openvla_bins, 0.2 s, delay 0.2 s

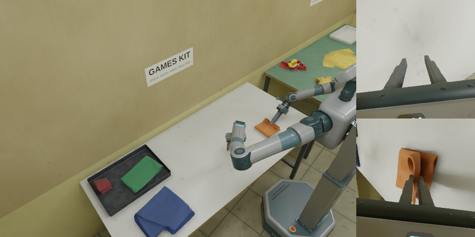R 768 40 2168, -53 82 22, 61 20 76, 13. L 385 216 1887, -2 63 77, 100 -2 5, 50. Base. Camera 1625, -6 -72 -70

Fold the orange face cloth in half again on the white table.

127 127 126 128 128 128 72 128 128 128 128 128 128 99 128 128 128
